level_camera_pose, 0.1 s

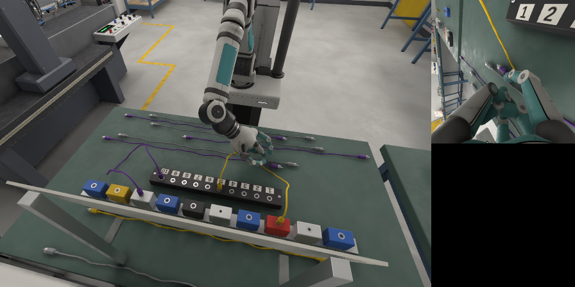R 171 568 441, 73 67 -16, -40 60 69, 26, tips 0 23 110, 15 -5 146, -16 -18 82, -9 13 146, -23 -8 146. Base. Camera 619, 0 75 66, 100 0 0
R543642360573567484460560569026t500500500i500500500m500500500r500500500l500500500 B500500500

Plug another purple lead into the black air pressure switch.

R544643360572567484460560569027t500505490i500500499m503501512r499500500
